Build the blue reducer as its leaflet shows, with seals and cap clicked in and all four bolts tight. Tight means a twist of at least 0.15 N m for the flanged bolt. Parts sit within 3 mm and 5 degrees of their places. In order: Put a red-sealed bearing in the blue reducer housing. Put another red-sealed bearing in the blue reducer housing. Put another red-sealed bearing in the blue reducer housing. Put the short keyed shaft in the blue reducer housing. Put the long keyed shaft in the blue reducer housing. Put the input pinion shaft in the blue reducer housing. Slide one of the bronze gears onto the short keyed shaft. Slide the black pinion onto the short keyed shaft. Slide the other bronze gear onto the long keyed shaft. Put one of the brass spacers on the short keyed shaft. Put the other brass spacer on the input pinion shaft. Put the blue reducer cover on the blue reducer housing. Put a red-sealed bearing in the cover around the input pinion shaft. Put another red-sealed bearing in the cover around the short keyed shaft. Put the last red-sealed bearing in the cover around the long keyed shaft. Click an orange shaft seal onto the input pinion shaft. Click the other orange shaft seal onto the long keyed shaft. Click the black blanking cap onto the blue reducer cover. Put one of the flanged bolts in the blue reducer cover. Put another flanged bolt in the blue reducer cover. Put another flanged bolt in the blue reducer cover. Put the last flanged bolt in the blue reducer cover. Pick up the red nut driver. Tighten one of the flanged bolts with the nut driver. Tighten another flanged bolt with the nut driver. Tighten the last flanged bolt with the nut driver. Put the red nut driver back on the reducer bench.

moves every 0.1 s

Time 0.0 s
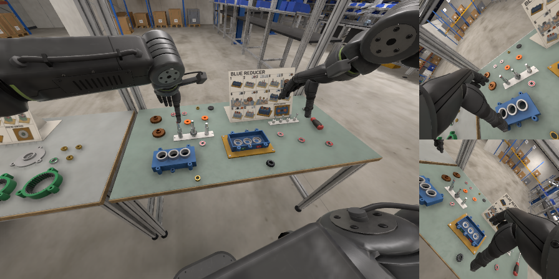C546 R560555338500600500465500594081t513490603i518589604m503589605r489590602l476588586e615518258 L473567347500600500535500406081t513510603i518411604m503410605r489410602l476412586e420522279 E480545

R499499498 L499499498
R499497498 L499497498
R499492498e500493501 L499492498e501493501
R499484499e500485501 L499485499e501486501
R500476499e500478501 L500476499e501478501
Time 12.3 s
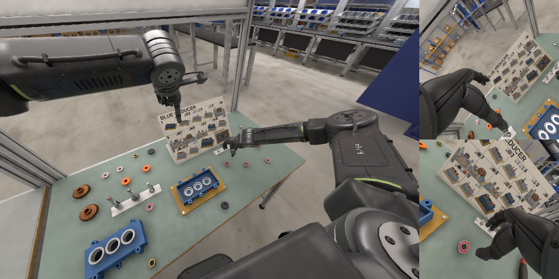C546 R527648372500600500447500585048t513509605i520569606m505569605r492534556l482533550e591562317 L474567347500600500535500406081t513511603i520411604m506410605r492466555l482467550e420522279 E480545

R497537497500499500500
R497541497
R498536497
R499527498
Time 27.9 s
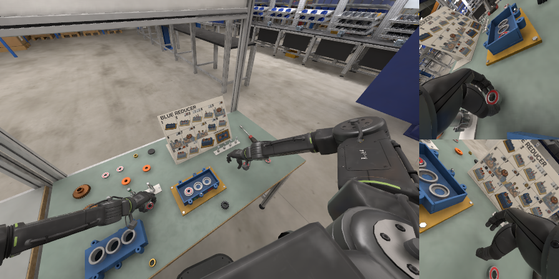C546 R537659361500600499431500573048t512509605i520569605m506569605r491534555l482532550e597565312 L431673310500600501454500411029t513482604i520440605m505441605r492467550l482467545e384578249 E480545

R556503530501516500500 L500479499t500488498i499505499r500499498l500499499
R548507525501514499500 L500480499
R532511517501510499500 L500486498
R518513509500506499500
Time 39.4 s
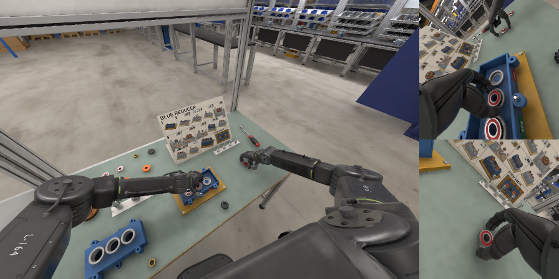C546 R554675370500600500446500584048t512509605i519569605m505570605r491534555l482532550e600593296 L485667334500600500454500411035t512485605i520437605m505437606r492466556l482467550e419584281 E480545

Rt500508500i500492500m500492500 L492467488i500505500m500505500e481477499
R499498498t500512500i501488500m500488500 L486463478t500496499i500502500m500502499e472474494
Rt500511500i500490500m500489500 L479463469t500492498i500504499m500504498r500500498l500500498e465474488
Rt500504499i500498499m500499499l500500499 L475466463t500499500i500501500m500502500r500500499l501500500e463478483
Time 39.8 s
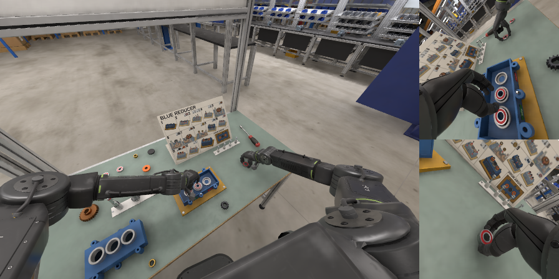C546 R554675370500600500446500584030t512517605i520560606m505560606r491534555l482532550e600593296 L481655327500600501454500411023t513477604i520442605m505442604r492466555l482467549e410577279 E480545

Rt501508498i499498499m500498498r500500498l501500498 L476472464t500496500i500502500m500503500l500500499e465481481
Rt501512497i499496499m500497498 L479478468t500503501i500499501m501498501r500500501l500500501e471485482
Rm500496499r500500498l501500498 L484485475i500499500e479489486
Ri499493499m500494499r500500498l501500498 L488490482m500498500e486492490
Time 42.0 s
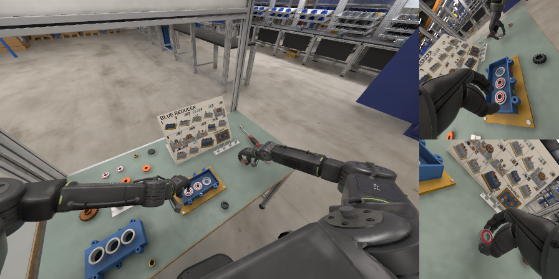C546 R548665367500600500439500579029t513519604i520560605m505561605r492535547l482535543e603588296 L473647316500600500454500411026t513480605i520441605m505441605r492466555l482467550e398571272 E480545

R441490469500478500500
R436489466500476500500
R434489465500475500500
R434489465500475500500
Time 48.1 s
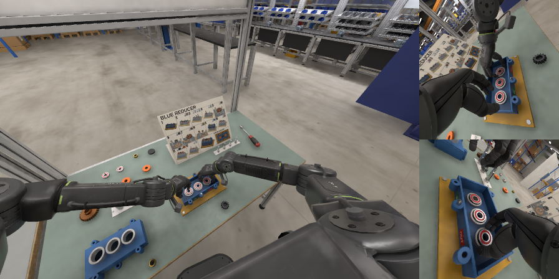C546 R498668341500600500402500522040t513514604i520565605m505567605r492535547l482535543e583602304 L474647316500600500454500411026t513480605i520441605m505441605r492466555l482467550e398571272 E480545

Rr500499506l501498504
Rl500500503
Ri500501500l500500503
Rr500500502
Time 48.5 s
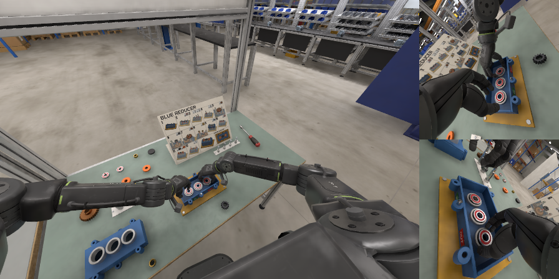C546 R498668341500600500402500522039t513514604i520565605m505566605r492534553l482534548e583602304 L474647316500600500454500411026t513480605i520441605m505441605r492466555l482467550e398571272 E480545

hold
Rr500499502l501499502
hold
R499497499t500503500i500497500m500497500 L498500498500499500500
R498488498t500505500i500495500m500495500 L489501495500496500500
R495477498500501500500m500495500 L477503492500492500500
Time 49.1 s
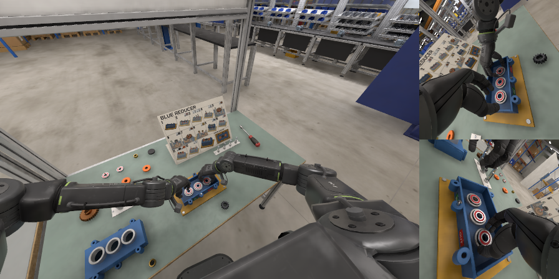C546 R497667341500600500402500522035t513516604i520563605m505563605r492533555l482533550e583602304 L473648315500600500455500411026t513480605i520441605m505441605r492466555l482467550e398571271 E480545

R481469496500502500500t500501500i500498500m500499500 L460505487500487500500
R465466493500504500500t500504499i500499500m500498499l500500499 L448507483500483500500e470504463
R449469491500505500500t500501500i500499500m500498500l499500500 L440508481500480500500e468501458
R440473489501506500500t500502500l499500500 L437508480500479500500
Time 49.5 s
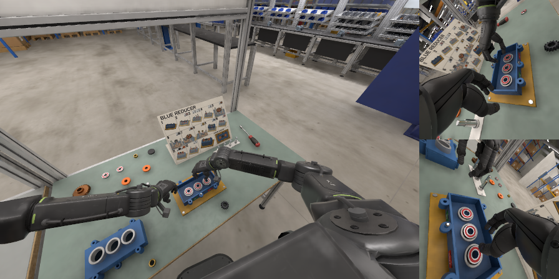C546 R488658339500600500403500526028t513520604i520561605m505560605r492533555l482533550e579602306 L458650311500600500471500404026t513480605i520441605m505441605r492466555l482467550e389572260 E480545

R436478489501507500500t500505500i499497500m500497500r500501499l500500499e449511513 L436508480500479500500
R435480489501507500500t500500501i500501500m500499500r500501500l501500500 L437508480500479500500
R435481489500507500500t500499500i500499500m500501500 L437508480500479500500
R435481489500507500500r500500501 L440508480500479500500
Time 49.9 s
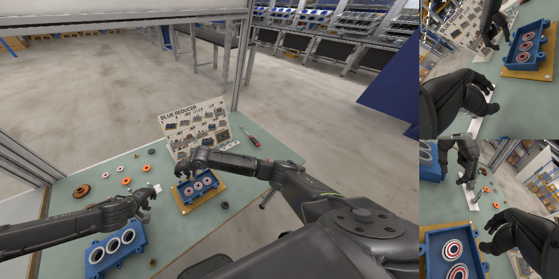C546 R468651336500600500406500533026t513521605i520560605m505558605r492534555l482533550e562606310 L438652305501600500494500400026t513480605i520441605m505441605r492466555l482467550e380573244 E480545

R435481488500507500500t500499500m500501500 L445507482500481501500e487496462
R435481489501507501500 L453506484500484501500e491495470
R436482489501507501500 L465504489500488501500e494495479
R438483490501506501500 L476503492500492501500e497498486
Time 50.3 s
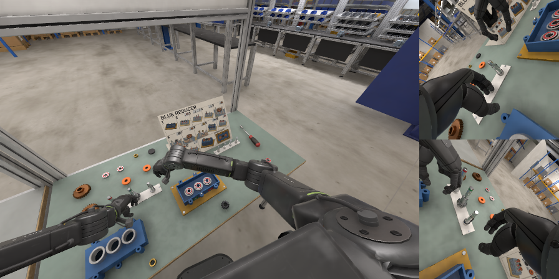C546 R449646333500600499408501539027t513520604i520559605m505559605r492534556l482533550e542606311 L422654300500600500512500401026t513480605i520441605m505441605r492466555l482467550e377571232 E480545

R446489490501505500500 L488501495500495500500e498498492
R456496491501504500500
R472504494501503501500
R486509497501502501500
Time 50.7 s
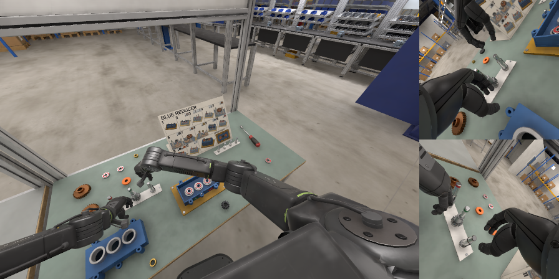C546 R430643330501600500411501545027t513520605i520559605m505559605r492534556l482533550e526604308 L418655299501600500518500402026t513480605i520441605m505441605r492466555l482467550e377571230 E480545

hold
R501505499
L501500500
hold
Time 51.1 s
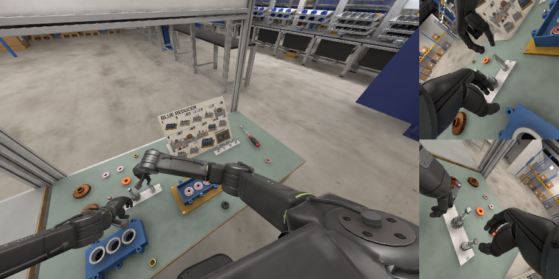C546 R429645330500600500411500546027t513520605i520559605m505559605r492534556l482533550e524604307 L418655299500600500518500402026t513480605i520441605m505441605r492466555l482467550e376571230 E480545

R501500500
L501499499
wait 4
R502499499 L502499500
R503499500 L503499501
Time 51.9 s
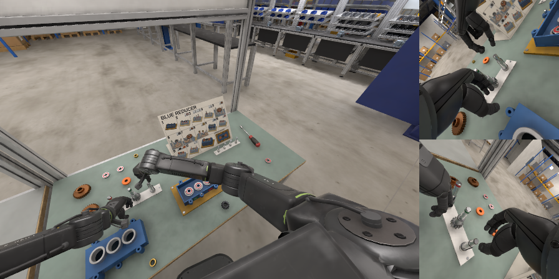C546 R429646330500600501411500546027t513520605i520559605m505559605r492534556l482533550e524604307 L418655299501600500518500402026t513480605i520441605m505441605r492466555l482467550e377571230 E480545

hold
hold
R502499499
hold
hold
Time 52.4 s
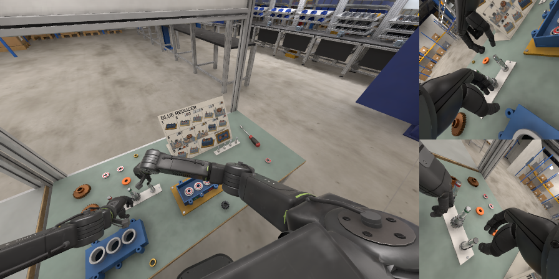C546 R429646330500600500411500546027t513520605i520559605m505559605r492534556l482533550e525605307 L418655299500600500518500402026t513480605i520441605m505441605r492466555l482467550e377571231 E480545

R500510498501500501500 L505499490
R499522498502501503500 L508499481
R500532497504501504500 L511500473
R501534497504500504500 L512499470
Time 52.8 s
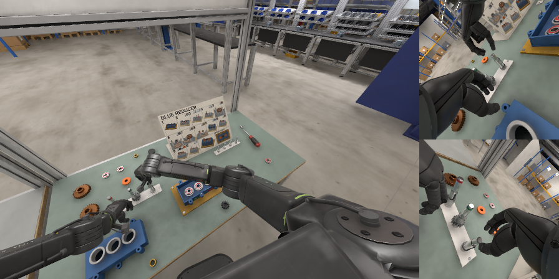C546 R429651330498600502411497546027t513520605i520559605m505559605r492534556l482533550e525607305 L420655295500600500518500402026t513480605i520441605m505441605r492466555l482467550e376572228 E480545

R502529498 L511499474
R502523499502500502500 L508499481
R502514500 L505500489
L503500495
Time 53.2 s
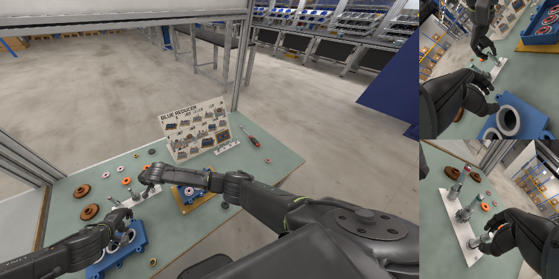C546 R429660330495600505411494546027t513520605i520559605m505559605r492534556l482533550e525610302 L422655288500600500518500402026t513480605i520441605m505441605r492466555l482467550e376572224 E480545

hold
Rt500503500i500498500m500497500
Rt500505500i500496500m500495500
Rt500505500m500495500
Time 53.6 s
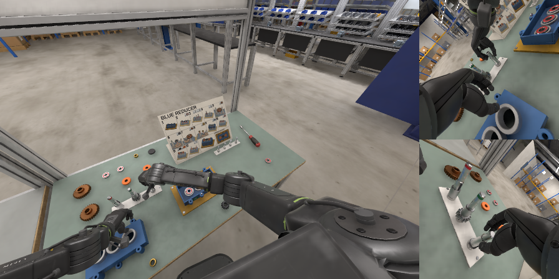C546 R429661330495600505412493546022t513522605i520557605m505557605r492534556l482533550e525610302 L423655288500600500518500402026t513480605i520441605m505441605r492466555l482467550e376572224 E480545

Rt500505500i500496500m500495500
Rt500505500i500496500m500495500
Rt500505500i500496500m500495500
Rt500503500i500496500m500495500
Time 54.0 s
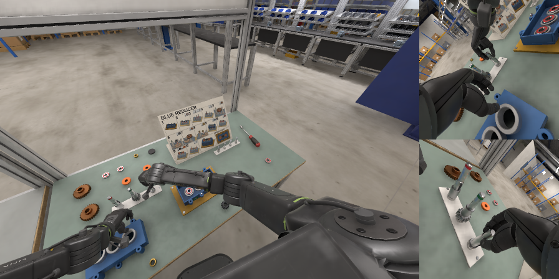C546 R429660330495600505412493546012t513527605i520552605m505551606r492534556l482533550e525610302 L423655288501600500518500402026t513480605i520441605m505441605r492466555l482467550e376572224 E480545

Rt500499500i500496501m500500499
Rt500506499i500499500m500498499
Rt501511497i499499499m500497499r500500498l500500499
Rm500497499l500500498
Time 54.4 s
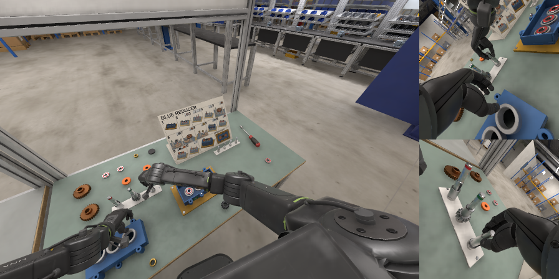C546 R429660330495600505412493546010t513528605i520551606m506550605r492534555l482533550e525610302 L423655288501600500518500402026t513480605i520441605m505441605r492466555l482467550e376572224 E480545

Rt501510497i499496498m499494498r500500497
Rt501510497i499494498m499493497l500500498
R501497499t501511496m500492497r500500498l501500498
R501493499r500500498
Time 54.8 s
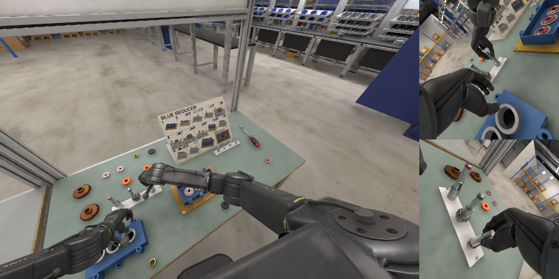C546 R429660330495600505412493546009t513529605i520551605m505550606r492534552l482533547e525610302 L423655288500600500518500402026t513480605i520441605m505441605r492466555l482467550e376572224 E480545

R501489500m500493497r500500498l500500498
R501486500
R501483499r499500498l500500498
R501481499
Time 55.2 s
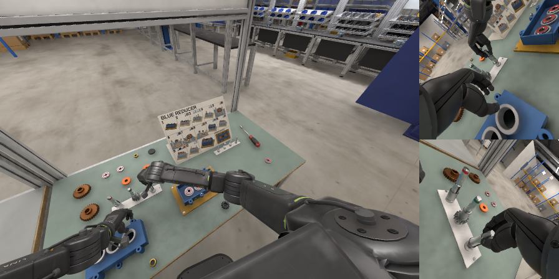C546 R429657330495600505412493546008t513530604i520551605m506550606r492534550l482533545e526609303 L423655288501600500518500402026t513480605i520441605m505441605r492466555l482467550e376572223 E480545

R501484499t501512496i499494498m499492496r500501498l500501499
Rt501513496i499493498m499491496l500501499
Rt501515495
Rm500491496r500501499l500501499
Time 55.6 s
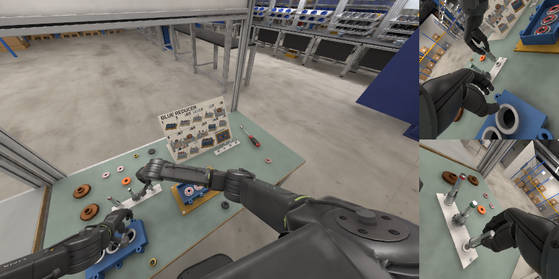C546 R429653330495600505412493546008t513530604i520550605m505550606r492535548l482534544e526609304 L423655288501600500518500402026t513480605i520441605m505441605r492466555l482467550e376572223 E480545

hold
Rt501514495m500490495
R506495500500501500500 L498496502500498500500
R515489500499504500500e512500506 L491490508500495500500
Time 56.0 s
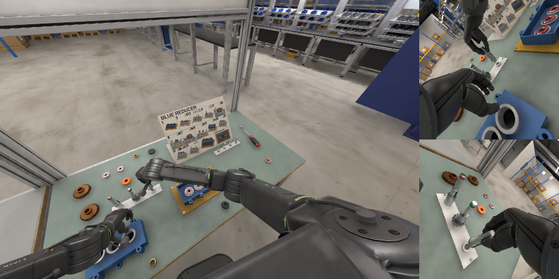C546 R429653330495600505412493546008t513530604i520550605m506550606r492535548l482535543e526609304 L423655288501600500518500402026t513480605i520441605m505441605r492466555l482467550e376572223 E480545

R530485502499508499500e525503507 L482482517500492500500e498488503
R547485503498512499500e540507507 L474473525500488501500
R561487504498515499500e550509504 L468467531500485501500
R569489505498517499500 L465464534500483501500
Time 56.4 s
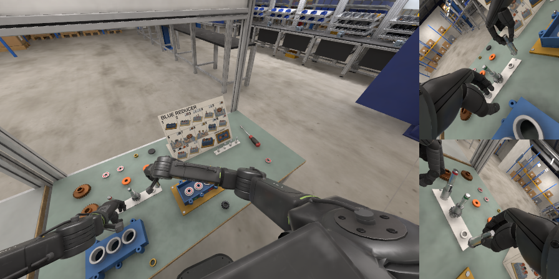C546 R441648331496600504417495556007t513530604i520550605m506550606r492535548l482535543e537610306 L415648295500600500529500404027t513480605i520441605m505441605r492466555l482467550e375568224 E480545

R571490505498517499500 L464464534500483500500
R571491505497517498500 L465465533500484500500
R571492505497517498500 L468470530500485500500
R571493505498517498500 L473479525500488500500
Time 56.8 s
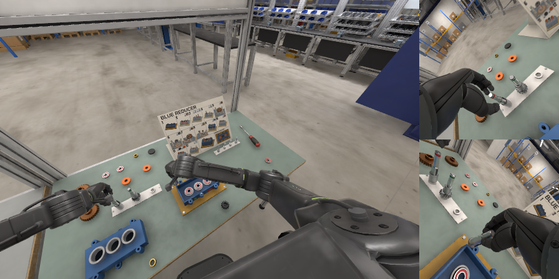C546 R461646333497600502428496569007t513530604i520550605m506550606r492535548l482535543e556613305 L404638305501600500545500410027t513480605i520441605m505441605r492466555l482467550e374563226 E480545

R567497505498516498500 L481491518500491501500
R559504504498515498500e545495490 L490501510
R545510503498512498500 L497506504
R528513502499509499500 L499506500
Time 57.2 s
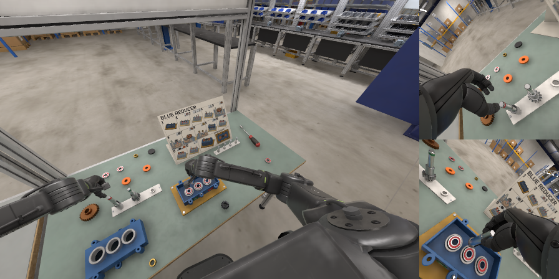C546 R483646334499600500443499582007t513530604i520550605m506550606r492535548l482535543e571612301 L397636311500600500553500415027t513480605i520441605m505441605r492466555l482467550e375563229 E480545

R515512500
R506508499 L500501499
R503504499500501499500
hold
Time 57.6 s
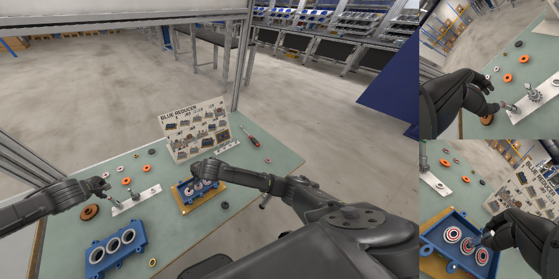C546 R487649335500600500446500584007t513530604i520550605m506550606r492535548l482535543e574612299 L397637311500600500553500415027t513480605i520441605m505441605r492466555l482467550e375563230 E480545

hold
Rt500513495m499489494r499501499
hold
hold
